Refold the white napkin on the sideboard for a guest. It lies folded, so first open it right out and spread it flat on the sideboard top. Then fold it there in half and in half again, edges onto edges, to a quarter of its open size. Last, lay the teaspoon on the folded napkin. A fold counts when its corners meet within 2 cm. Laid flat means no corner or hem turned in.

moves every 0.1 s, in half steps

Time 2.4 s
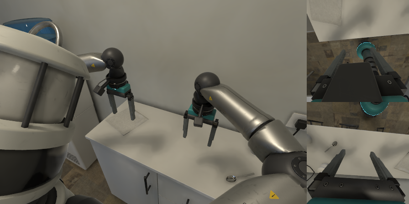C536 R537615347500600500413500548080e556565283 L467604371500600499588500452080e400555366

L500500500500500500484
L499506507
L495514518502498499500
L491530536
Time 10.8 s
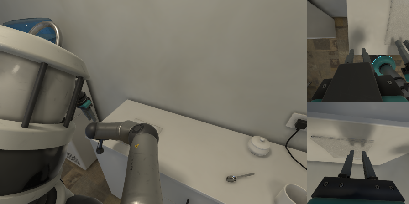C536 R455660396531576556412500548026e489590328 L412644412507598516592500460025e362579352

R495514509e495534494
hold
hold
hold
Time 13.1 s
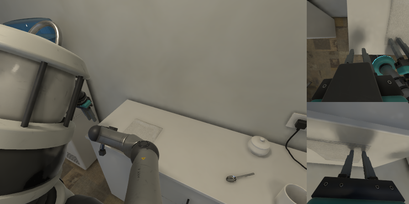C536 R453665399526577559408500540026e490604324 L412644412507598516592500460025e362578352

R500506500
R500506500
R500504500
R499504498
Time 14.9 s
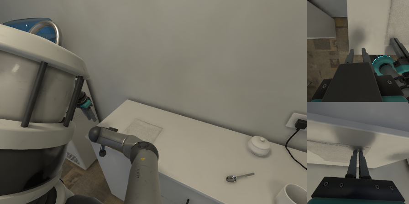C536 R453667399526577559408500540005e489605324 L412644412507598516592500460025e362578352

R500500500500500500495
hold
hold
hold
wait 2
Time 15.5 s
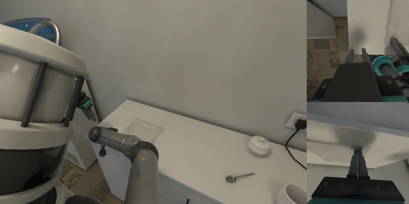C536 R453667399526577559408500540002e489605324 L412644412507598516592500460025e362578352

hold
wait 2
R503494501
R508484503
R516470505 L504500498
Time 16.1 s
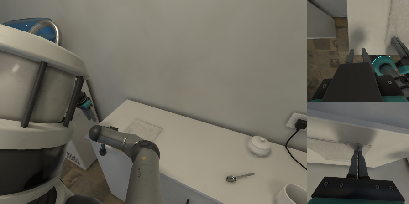C536 R454665400526577559408500540002e490604324 L412644412507598516592500460025e362578352

R524462508501500502500 L512502496504500498500
R538460510504500507500 L532508493509502496500
R553462512504500512500 L552514488513504496500
R563466515505500515500 L573518482519506493500
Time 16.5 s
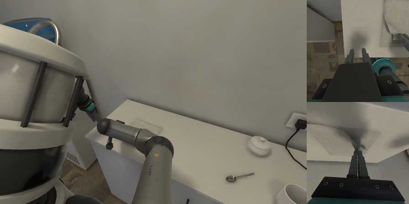C536 R463656402521577561409493540002e501600325 L420646410510597523591500458025e362579352

R569470517507498519500 L587522477524506490500
R571474518508498521500 L593524476525506488500
R571474518507500523500 L596526477523508488500
R564478517507502523500 L589532476522506489500
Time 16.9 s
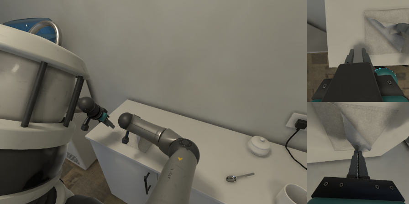C536 R479650405508575565411477539002e519598320 L440652404520590538589500454025e366581355

R557484516505506524500 L578536477518504491500
R543494514503510525500 L561542479511502495500
R530500512502512526500 L545546482505502497500e538516523
R521500510501512520500 L529538486
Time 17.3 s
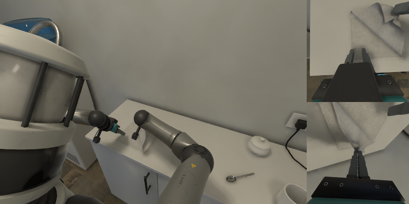C536 R487649408500575567420460544002e527599315 L452661399523587544588501452025e374586361

R512500505502508513500 L518522491
R504502503501504506500 L507512496
L502504499
hold
hold
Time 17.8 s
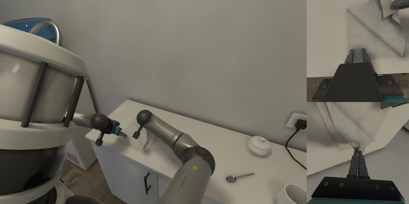C536 R488649409498574567423457546002e528600314 L454663398523587544588501452025e377587362

hold
hold
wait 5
L495506498
L490512498
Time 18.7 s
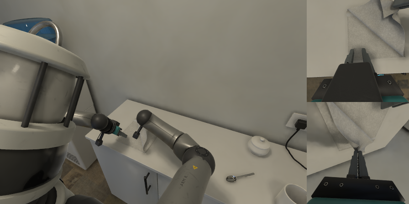C536 R488649409498574567423457546002e528600314 L453663398523587544588501452025e376587362

L487516495
L489514496
L494510496
hold
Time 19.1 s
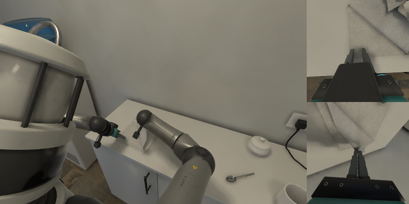C536 R488649409498574567423457546002e528600314 L451666397524587544588501452025e375588361

hold
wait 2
L500502500
L500504500
L500506500
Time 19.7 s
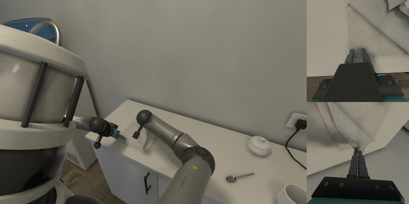C536 R488649409498574567423457546002e528600314 L451667397524587544588501452025e375588361

hold
L500504500
L500504500
L500506500
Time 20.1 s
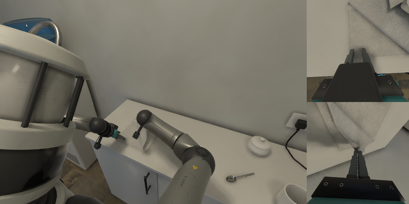C536 R488649409498574567423457546002e528600314 L451668397523587544588501452025e375589361

L500506500
L500504500
L500500500
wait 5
L500500500500500500490
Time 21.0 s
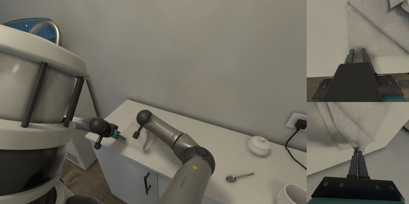C536 R488649409498574567423457546002e528600314 L451668397524587544588501452025e375589361

L500500500500500500490
L500500500500500500490
L500500500500500500492
L500500500500500500493
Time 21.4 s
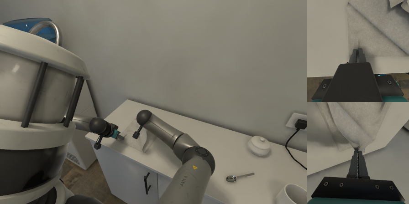C536 R488649409498574567423457546002e528600314 L451668397524587544588501452006e375589361

L500500500500500500495
hold
hold
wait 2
R501496497 L501490502
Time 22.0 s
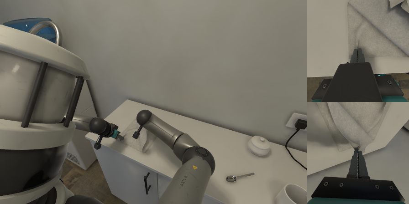C536 R488649409498574567423457546002e528600314 L451668397524587544588501452002e375589361

R504490494 L502478504
R505482488 L505460506
R511476481502504504500 L509444509
R524470472503512510500 L519434511500502500500
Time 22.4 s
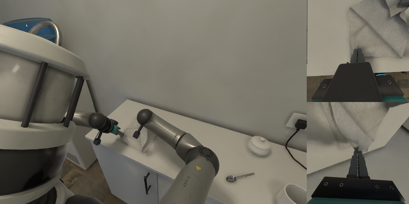C536 R489646406499574568423456547002e531599313 L452660399524586544588501452002e375586361

R543464465504522518500 L528434511498504501500
R563460456506534526500 L541434511498506501500
R575458449507542532500 L548434512500506500500
R581456447509544536500 L553432512500506500500
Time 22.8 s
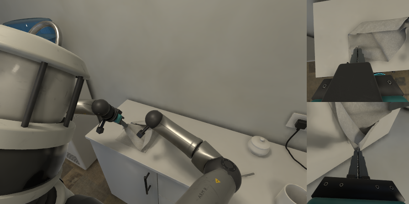C536 R502637397502570571445441560002e543600302 L460646401525587543586501449002e379581364

R581456447511546535500 L552432510500508500500
R583456446511546535500 L552432510500508500500e541466515
R583456446509546536500 L551434513499506498500
R579454452509546536500 L549434514501506497500
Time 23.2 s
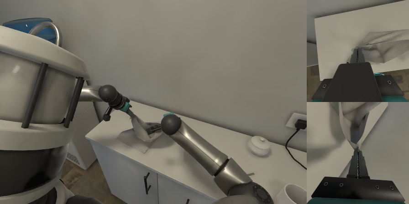C536 R519627385509566575485427566002e553601287 L472631404527587541583500444002e388574367

R574450459510544538500 L544432516504506498500
R564442475512542543500 L529428522505504497500
R551434490514542547500 L515424526508502494500
R540426505515542548500 L503422532510500493500
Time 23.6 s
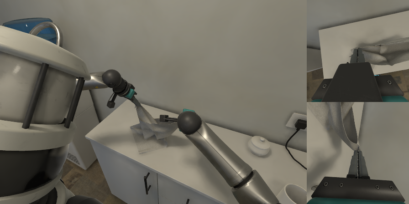C536 R533615379513562577529423557002e557599278 L478615408531584544581500442002e393569368

R536422514518540549500 L496420538512498492500
R534420519519538551500 L496422538512498492500
R534420519519538551500 L496422538513498491500
R533418522519538553500 L497420539513498491500
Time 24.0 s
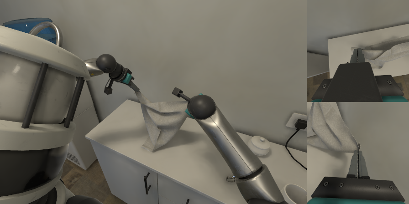C536 R540597382514557581570436532002e557596280 L478598416536578551582500443002e392564367

R536418527519538553500 L501418542513498491500e506470495
R537418535517536552500 L509418549513500491500
R539416543518534554500 L514416556514500488500
R537418548517530552500 L520420559514500488500
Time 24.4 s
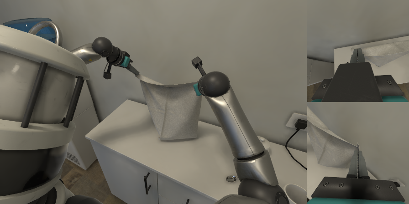C536 R548580389514551585595468503002e554592288 L480580427541570559582500443002e395559367

R539422552518528549500 L524422562517500489500
R540438558519524538500 L526440565519500488500
R542458566520516526500 L530458570521500488500
R544480572520510513500 L534482577522500487500
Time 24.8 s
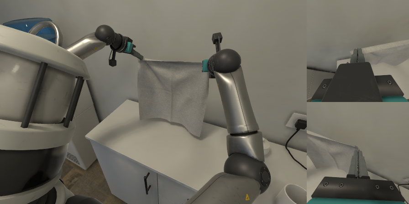C536 R556566402514544589599498485002e549585299 L486566441547558567582500443002e404557367

R548496574521506501500 L537498580523500484500
R545504574520504495500 L535506579523498484500
R541504569518502496500 L532508573521498488500
R534502550513502496500 L523508556515498490500
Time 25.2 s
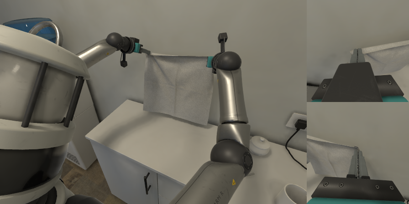C536 R565566418515532594599501483002e542583306 L495566456553541574582500442002e414562369

R525502532509502496500 L514506538512498492500
R513502513 L503502521
R508500503503502496500
hold
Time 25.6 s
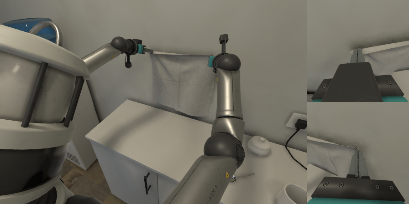C536 R568566422516528595599501483002e540582309 L497566461554535576582500442002e418563369

hold
hold
hold
hold
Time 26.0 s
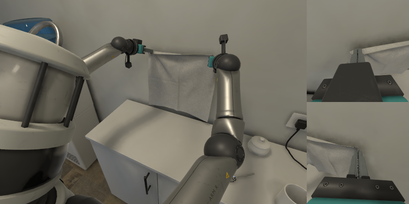C536 R568566422516527595599501483002e540582309 L497566461554535577582500442002e418563369

hold
hold
hold
hold
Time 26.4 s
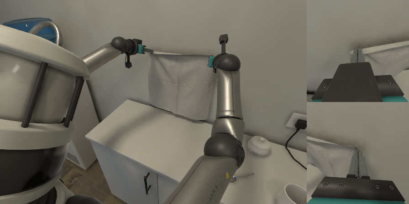C536 R568566422516527595599501483002e540582309 L497566461554535577582500442002e418563369

hold
hold
hold
hold
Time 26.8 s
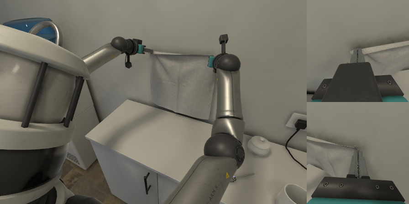C536 R568566422516527595599501483002e540582309 L497566461554535577582500442002e418563369

hold
hold
hold
hold
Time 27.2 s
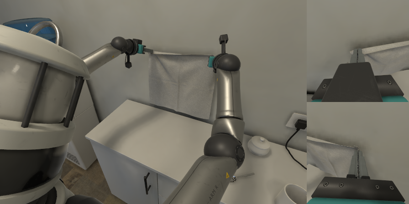C536 R568566422516527595599501483002e540582309 L497566461554535577582500442002e418563369

hold
hold
hold
hold
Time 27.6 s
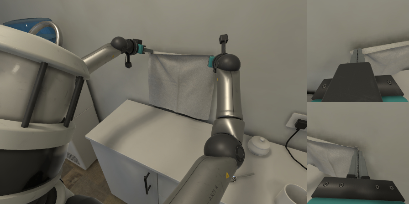C536 R568566422516527595599501483002e540582309 L497566461554535577582500442002e418564369

hold
hold
hold
hold
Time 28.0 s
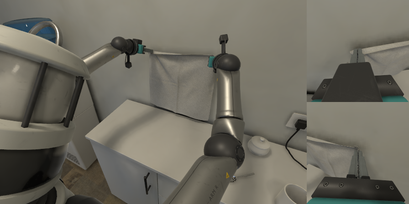C536 R568566422516527595599501483002e540582309 L497566461554535577582500442002e418564369

hold
hold
hold
hold
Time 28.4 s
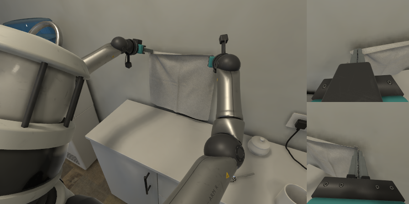C536 R568566422516527595599501483002e540582309 L497566461554535577582500442002e418564369

hold
hold
hold
hold
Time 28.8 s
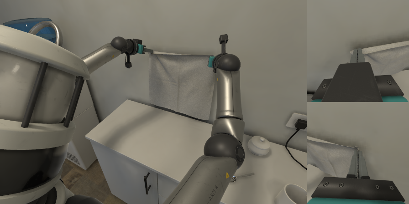C536 R568566422516527595599501483002e540582309 L497566461554535577582500442002e418564369

hold
hold
hold
hold
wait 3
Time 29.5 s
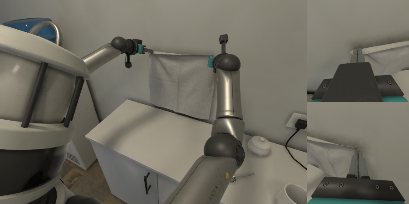C536 R568566422516527595599501483002e540582309 L497566461554535576582500442002e418564369

R511504513512502496500 L502506517509498496500
R515508522521502497500 L508510525518498491500
R508516507510502497500 L503518510507496496500
R496520484495500498500 L491520487492496506500
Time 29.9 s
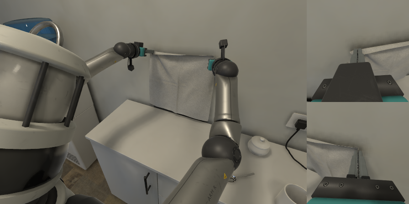C536 R569568425517520597598501482002e539585309 L499568464554528579582501443002e419566370

R486528462482500500500 L478528464482496513500
R479542453475500503500 L473542455475498517500
R476554447472500503500 L469554451470496517500
R474560444472498503500 L468562444471496519500
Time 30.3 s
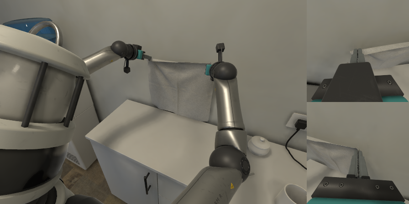C536 R564576416516535592598501482002e544590304 L494576455549546574583500445002e413564370

R473566440473498504500 L467566443471494519500
R470570439475500503500 L466570441471494519500
R469576437476500501500 L464574437472494516500
R467578434479498502500 L464576435476496514500
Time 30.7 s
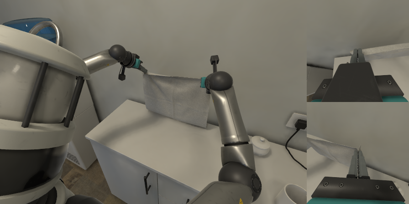C536 R557590404515551585598501483002e548596297 L487590443539565565586500448002e406565370

R465580430483496502500 L462580432478496513500
R465582428487496500500 L461582430479494512500
R464582426489496501500 L461582430481494512500
R462582427489496501500 L461582430481496512500
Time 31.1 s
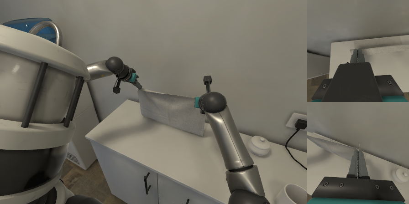C536 R550607389512559580599501485002e552606284 L479607428531577556587501451002e398568369

R463582429 L461582430482496509500
R463582429 L461584430482498509500e465514493
R463582429502496499500 L462582432485500510500e467514492
R465580430504494498500 L465578433487500509500
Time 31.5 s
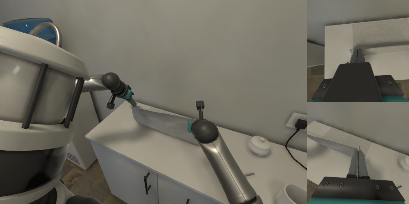C536 R541624375511560579599501486002e553615268 L471624413525585546588501452002e390572368

R466580432504492500500 L465580433486500507500
R465580433506492499500 L464580435486500507500
R464578435508490498500 L464578437487500506500
R467576438511490499500 L468576440488500508500
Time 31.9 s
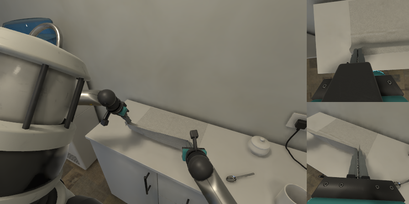C536 R534641361506556582600500493002e552619248 L463641399520590538588500452002e384578366

R469572442509492500500 L470572444490500507500
R471570445509492500500e463518425 L472572447491500504500
R475560454509490500500e453526432 L475564454493500504500
R480554459508492498500e453526441 L478558460495500503500
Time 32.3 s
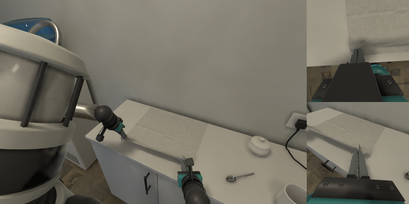C536 R527656349500550587600501500002e544623232 L457656388517593532588500452002e381583365

R486546467506494499500e464518455 L482552469
R488538475504494500500e473512469 L486544476
R493532486503494501500e483508484 L490538485
R497524495e488508493 L496532491
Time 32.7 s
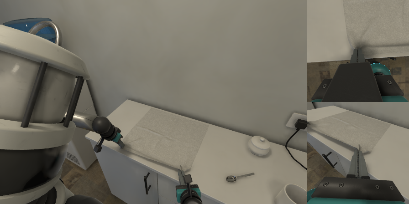C536 R524664344495547588600500505002e538626225 L454666382517594530588500452002e380587364

R499514498 L498518496
hold
L497504499
hold
R501498502500500500510 L497504499499500503511
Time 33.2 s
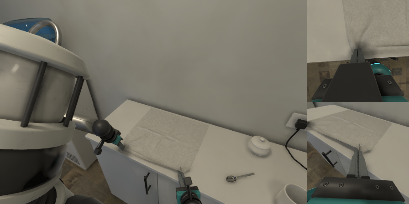C536 R524666343495547588600500505002e537627225 L454668382517594531588500452002e380588364

R503500501 L494504501
R504500498500500500515e498502496 L491504504498500501519
R503500496e495504494 L491502504
R504500498500500500507e493504495 L493502504500500500509
